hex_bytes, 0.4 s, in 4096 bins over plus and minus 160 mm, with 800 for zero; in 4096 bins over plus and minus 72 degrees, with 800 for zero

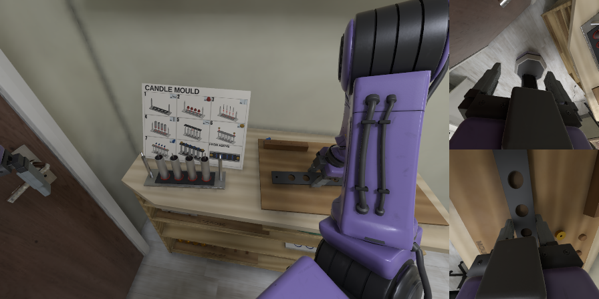R 322 533 419, -12 97 20, 4 -20 98, 48. L -412 320 195, 0 100 0, 83 0 56, 94. Base. Head -34 43. Camera 1425, 0 69 73, 100 0 0

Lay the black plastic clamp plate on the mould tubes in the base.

AE49A25148287FF809998800800800800800800000800800800800800
